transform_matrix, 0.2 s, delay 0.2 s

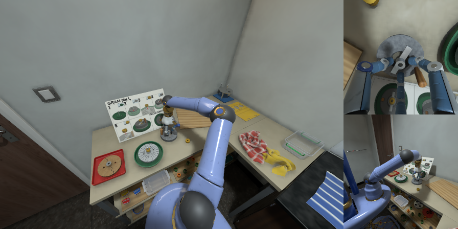R 541 -125 57, 0 0 -100, 22 97 0, 38, tips 0 -27 146, 24 14 146, -23 14 147. Base. Camera 17 113 682, 69 -35 -64, -45 -89 0
matrix: -0.974 0.225 -0.001 0.541 0.225 0.974 0.004 -0.125 0.002 0.004 -1.000 0.057; gripper: 0.038; thumb: 0.000 -0.027 0.146; index: 0.024 0.014 0.146; middle: -0.023 0.014 0.147
base: 0.000 0.000 0.000

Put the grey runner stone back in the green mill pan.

matrix: -0.974 0.225 0.001 0.540 0.225 0.974 0.003 -0.126 -0.001 0.003 -1.000 0.053; index: 0.024 0.013 0.147
